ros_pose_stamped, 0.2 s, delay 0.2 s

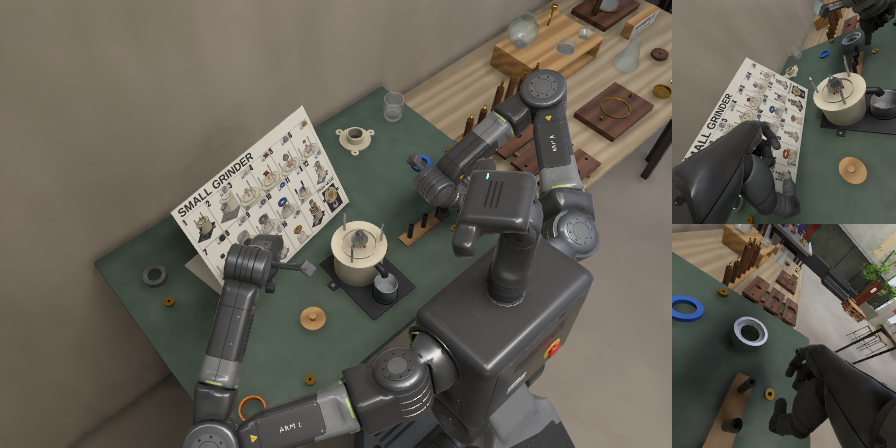R 320 -261 866, 0 0 -100, -18 -98 0, 20, tips 16 22 106, 17 71 107, 6 43 74, -10 40 66, -21 39 59. L 409 224 1003, 0 0 -100, -70 71 0, 30, tips 16 -16 107, 16 -78 108, 6 -44 74, -10 -40 66, -21 -39 60. Base. Camera -160 529 2078, 44 -37 -82, -65 -76 -1
right_pose: {position: {x: 0.3204, y: -0.2613, z: 0.8660}, orientation: {x: 0.996, y: -0.092, z: 0.002, w: 0.001}}
right_gripper: {position: 0.0198}
right_thumb: {thumb_x: 0.0164, thumb_y: 0.0224, thumb_z: 0.1060}
right_index: {index_x: 0.0170, index_y: 0.0711, index_z: 0.1075}
right_middle: {middle_x: 0.0063, middle_y: 0.0433, middle_z: 0.0744}
right_ring: {ring_x: -0.0098, ring_y: 0.0402, ring_z: 0.0659}
right_little: {little_x: -0.0211, little_y: 0.0392, little_z: 0.0592}
left_pose: {position: {x: 0.4089, y: 0.2240, z: 1.0026}, orientation: {x: -0.381, y: 0.924, z: 0.000, w: 0.000}}
left_gripper: {position: 0.0298}
left_thumb: {thumb_x: 0.0159, thumb_y: -0.0161, thumb_z: 0.1070}
left_index: {index_x: 0.0158, index_y: -0.0782, index_z: 0.1076}
left_middle: {middle_x: 0.0062, middle_y: -0.0436, middle_z: 0.0738}
left_ring: {ring_x: -0.0098, ring_y: -0.0400, ring_z: 0.0660}
left_little: {little_x: -0.0210, little_y: -0.0387, little_z: 0.0600}
base: {forward: 0.0000, left: 0.0000, turn_left: 0.000}

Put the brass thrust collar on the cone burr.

right_pose: {position: {x: 0.3097, y: -0.2667, z: 0.8356}, orientation: {x: 0.976, y: -0.218, z: 0.001, w: 0.002}}
right_gripper: {position: 0.0201}
right_thumb: {thumb_x: 0.0163, thumb_y: 0.0225, thumb_z: 0.1059}
right_index: {index_x: 0.0170, index_y: 0.0710, index_z: 0.1075}
right_middle: {middle_x: 0.0064, middle_y: 0.0434, middle_z: 0.0737}
right_ring: {ring_x: -0.0099, ring_y: 0.0407, ring_z: 0.0658}
right_little: {little_x: -0.0216, little_y: 0.0393, little_z: 0.0590}
left_pose: {position: {x: 0.4087, y: 0.2239, z: 1.0028}, orientation: {x: -0.381, y: 0.924, z: 0.000, w: 0.000}}
left_gripper: {position: 0.0304}
left_thumb: {thumb_x: 0.0163, thumb_y: -0.0156, thumb_z: 0.1070}
left_index: {index_x: 0.0157, index_y: -0.0782, index_z: 0.1075}
left_middle: {middle_x: 0.0062, middle_y: -0.0436, middle_z: 0.0737}
left_ring: {ring_x: -0.0099, ring_y: -0.0400, ring_z: 0.0659}
left_little: {little_x: -0.0209, little_y: -0.0391, little_z: 0.0599}
base: {forward: 0.0001, left: 0.0001, turn_left: 0.000}
